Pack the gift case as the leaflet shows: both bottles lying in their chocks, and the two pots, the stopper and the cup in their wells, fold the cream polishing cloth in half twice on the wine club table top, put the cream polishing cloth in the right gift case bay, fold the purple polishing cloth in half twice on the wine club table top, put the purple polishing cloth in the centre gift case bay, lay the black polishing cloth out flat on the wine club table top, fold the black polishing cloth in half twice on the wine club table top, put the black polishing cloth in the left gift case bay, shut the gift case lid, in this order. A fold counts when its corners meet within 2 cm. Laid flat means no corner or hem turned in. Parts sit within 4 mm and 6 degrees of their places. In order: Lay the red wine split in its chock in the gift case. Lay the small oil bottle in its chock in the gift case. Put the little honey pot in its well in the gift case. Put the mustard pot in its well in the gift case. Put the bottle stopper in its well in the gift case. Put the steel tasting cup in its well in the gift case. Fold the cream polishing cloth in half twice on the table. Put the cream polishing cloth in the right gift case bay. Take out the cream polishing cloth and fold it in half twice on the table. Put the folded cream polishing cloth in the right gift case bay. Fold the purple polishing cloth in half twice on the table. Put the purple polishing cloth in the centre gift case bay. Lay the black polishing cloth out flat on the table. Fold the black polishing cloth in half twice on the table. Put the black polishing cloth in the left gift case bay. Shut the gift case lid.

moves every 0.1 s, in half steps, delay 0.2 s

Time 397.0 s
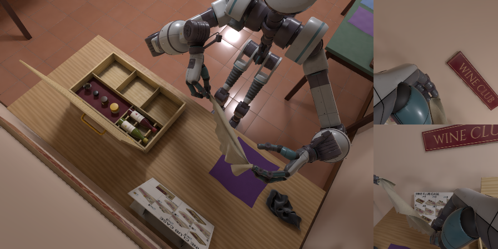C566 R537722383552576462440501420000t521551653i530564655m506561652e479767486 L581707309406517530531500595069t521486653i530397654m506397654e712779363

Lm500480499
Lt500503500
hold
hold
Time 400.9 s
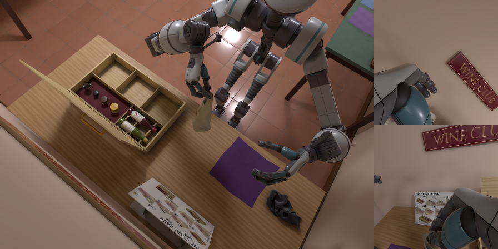C566 R537722383552576462440500420000t521551653i530564655m506561652e479767487 L582707309406517530530500595090t521498653i530387654m506387654e712778363

R499498498 L502514506t500499500i500501500m500501500
R500494497 L503528510499500498500t500498500i500502500m500502500
R501490494 L503544515499502498500t500497500i500503500m500501500
R501486494 L503550518498504497500t500490501i500507501m500503500
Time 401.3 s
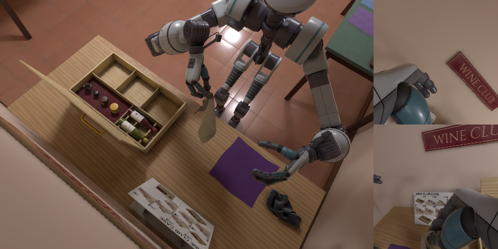C566 R537721383552576462440500420000t521551653i530564655m506561652e479767487 L582708310406517530530500595090t521497653i530387654m506387654e712779363

R500488493 L501554522498506497500t500497500i500502500m500503500
R500488493 L501552524498506497500t500493500i500505500
R500488493 L499554523499506498500t500502500i500500499
R500488493 L499554523500506497500t500499500i500502500m500504500
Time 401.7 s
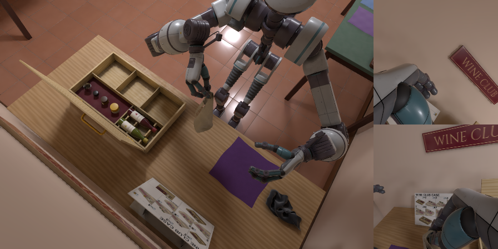C566 R537719382552576462440500420000t521551653i530564655m506561652e479766485 L582718313407519531532501595079t521491654i530393655m506390654e717783367

R500488493 L501554522499506496500t500496500i500503500m500503500
R500488493 L504552522498506497500t500500499i500503500m500501500
R500488493 L505552521498506497500t500498500m500503500
R500488493 L504554519499506496500t500496500i500504500
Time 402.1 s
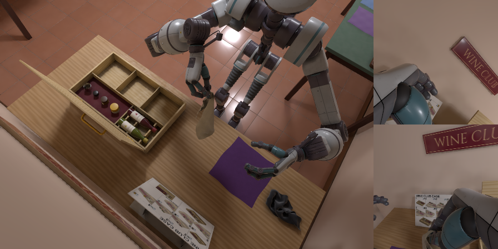C566 R537717380552576462440501420000t521551653i530564655m506561652e479764483 L582729318409522535536501593076t521490654i530395654m506393654e721788372

R500488493 L503556520499506496500t501486500i500509500m500506500
R498488494 L501558522499506498500t500498500i500502500m500502500
R498490494 L501558522499506498500t499500500i500501500
R500488493 L498556521499506496500t499503500m500501500
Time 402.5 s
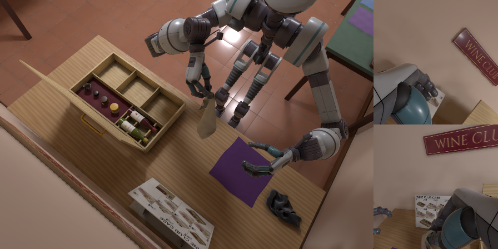C566 R537714379552576462440500420000t521551653i530564655m506561652e480762481 L583740323411524538539501592066t522484653i530400654m506396654e724792377

R500488493 L499552523499506496500i500501500m500501500
R500486493 L499552523498506497500t500493500i500505500m500502500
R498488494 L501554522498506497500t500498500i500502500m500502500
R498486494 L499554523498506497500t500497500i500502500m500505500
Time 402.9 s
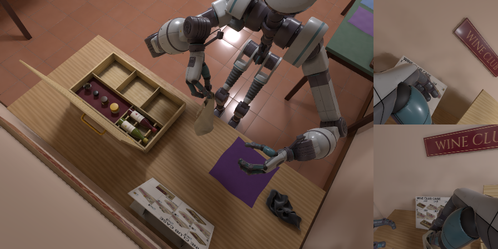C566 R536712377552576462440500420000t521551653i530564655m506561652e480760479 L583752327413526541543501590064t521483653i530401654m506398654e727796382

R497488492 L499554523499506496500m500505500
R498488491 L499554523500506497500t500495499i500504500m500501500
R500488493 L501554522500506497500t501483498i500511499m500503499
R499488496 L501554522498506497500t500499500i500502500m500503500
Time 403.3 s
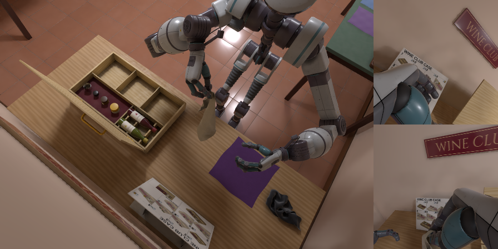C566 R536709376552576462440501420000t521551653i530564655m506561652e480758477 L583763332415529544546501589057t521480653i530404654m506402654e729800387

R499490496 L500540517t500498500i500501500
R499494498 L499528513499502498500t499507501i500496501
L499514506
L501506502
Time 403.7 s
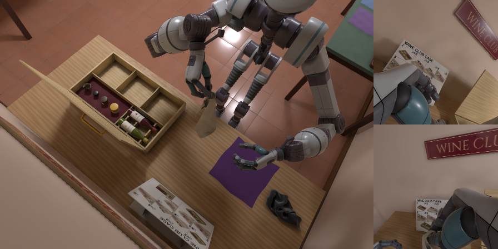C566 R536707375552576462440500420000t521551653i530564655m506561652e480756475 L584773336417531547550501587046t521474653i530409654m506406654e731803391

Lt500502500
hold
hold
hold
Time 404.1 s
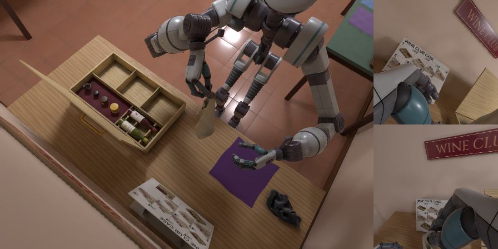C566 R536707375552576462440500420000t521551653i530564655m506561652e480756475 L584775337417531547550501587050t521477653i530407655m506406654e731803392

hold
hold
hold
hold
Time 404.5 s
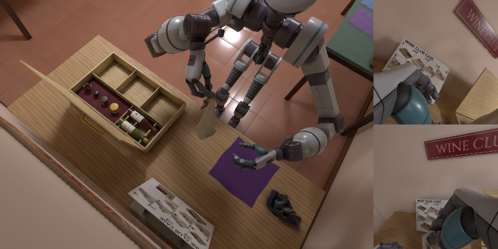C566 R536707375552576462440500420000t521551653i530564655m506561652e480756475 L584775337417531547550501587051t521477653i530407655m506406654e731803392

hold
hold
hold
hold
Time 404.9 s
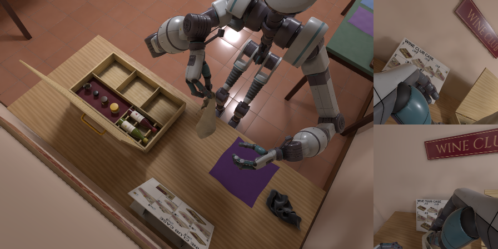C566 R536707375552576462440500420000t521551653i530564655m506561652e480756475 L584775337417531547550501587051t521477653i530407655m506406654e731803392

hold
hold
hold
hold
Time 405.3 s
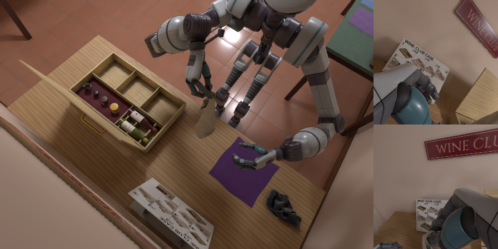C566 R536707375552576462440500420000t521551653i530564655m506561652e480756475 L584775337417531547550501587051t521477653i530407655m506406654e731803392

hold
hold
hold
hold
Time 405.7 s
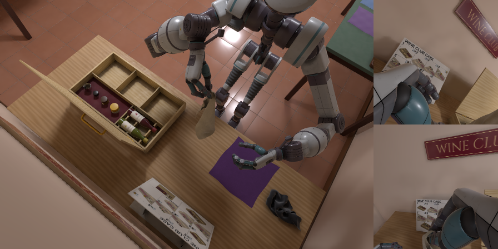C566 R536707375552576462440500420000t521551653i530564655m506561652e480756475 L584775337417531547550501587051t521477653i530407655m506406654e731803392

hold
hold
hold
hold
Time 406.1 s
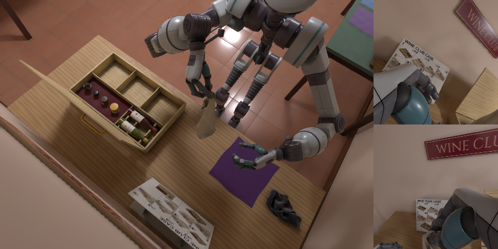C566 R536707375552576462440500420000t521551653i530564655m506561652e480756475 L584775337417531547550501587051t521477653i530407655m506406654e731803392

hold
R495500494500504500500 L495498504500496500500
R492502489500506500500 L489498505501492502500
R490504483500510500500 L483496510501488502500
R489504481500512500500 L479496513501484502500
